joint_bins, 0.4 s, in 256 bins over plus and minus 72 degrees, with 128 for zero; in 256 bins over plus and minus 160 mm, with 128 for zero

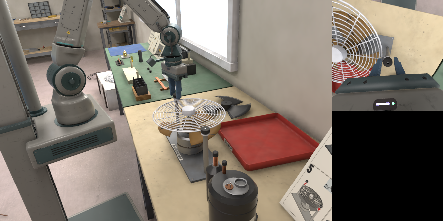R joints -6 18 -35 124 16 42 139, 417 -161 173, 0 1 -100, -3 100 1, 34. Torso joints 513. Camera -35 -970 560, 40 80 -44, 87 -48 -8

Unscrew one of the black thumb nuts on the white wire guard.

128 128 128 128 128 128 128 33 128
